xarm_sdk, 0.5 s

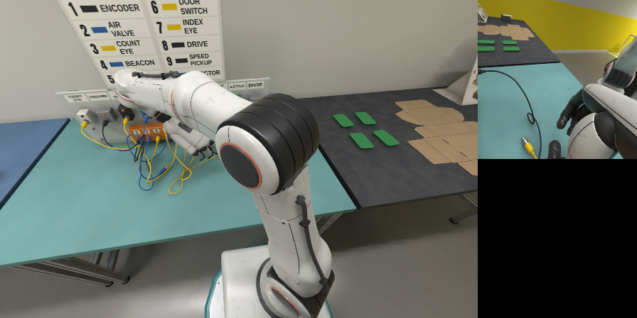R 494 181 954, 32 -22 -92, -65 -75 -5, 12, tips 25 43 155, 25 91 157, 9 61 105, -14 57 94, -30 56 84. Base. Head -8 49. Camera 18 147 1410, 65 -9 -75, -14 -99 0
arm.set_servo_cartesian([493.6, 180.9, 954.1, -177.0, -22.6, -42.1])
arm.set_gripper_position(75)
arm.move_thumb(24.6, 42.8, 154.7)
arm.move_index(24.6, 90.9, 156.6)
arm.move_middle(8.7, 61.3, 104.9)
arm.move_ring(-14.3, 57.2, 93.8)
arm.move_little(-30.1, 55.6, 84.2)
base.move(0.0, 0.0, 0.0)
head.move(-7.8, 48.6)

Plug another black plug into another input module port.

arm.set_servo_cartesian([511.9, 213.9, 895.1, -176.4, -21.8, -50.4])
arm.set_gripper_position(74)
arm.move_thumb(24.5, 42.9, 154.7)
arm.move_index(24.5, 90.3, 156.5)
arm.move_middle(8.6, 61.6, 105.3)
arm.move_ring(-14.3, 57.2, 94.0)
arm.move_little(-30.0, 56.0, 84.3)
base.move(0.1, 0.0, 0.0)
head.move(-7.6, 48.6)
